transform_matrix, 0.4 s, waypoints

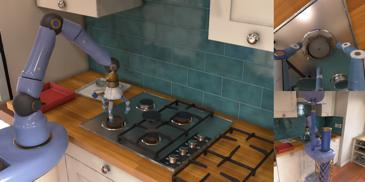R 459 -86 52, 0 0 -100, 87 50 0, 103, tips 0 -60 147, 52 30 147, -52 30 147. Base. Camera -596 -1206 882, 67 61 -42, 66 -75 -3
matrix: -0.500 0.866 -0.001 0.459 0.866 0.500 0.002 -0.086 0.002 0.001 -1.000 0.052; gripper: 0.103; thumb: 0.000 -0.060 0.147; index: 0.052 0.030 0.147; middle: -0.052 0.030 0.147
base: 0.000 0.000 0.000

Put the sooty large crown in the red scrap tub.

matrix: -0.500 0.866 0.002 0.458 0.866 0.500 0.002 -0.087 0.001 0.003 -1.000 0.022; thumb: 0.000 -0.059 0.147; middle: -0.052 0.029 0.147
